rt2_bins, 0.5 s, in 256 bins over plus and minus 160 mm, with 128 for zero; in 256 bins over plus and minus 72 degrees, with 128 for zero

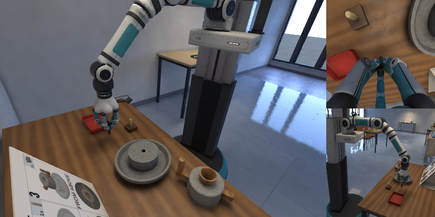R 671 -200 833, -1 0 -100, 100 1 -1, 9, tips 0 -11 147, 11 -4 147, 8 10 146, -8 11 147, -12 -4 146. Base. Camera 1055 334 1297, -73 -47 -50, -57 82 7

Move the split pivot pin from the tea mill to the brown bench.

0 128 127 109 128 128 128 255 128 128 128 128 128 128 128 128 128 128 128 128 128 128 128 128 128 128
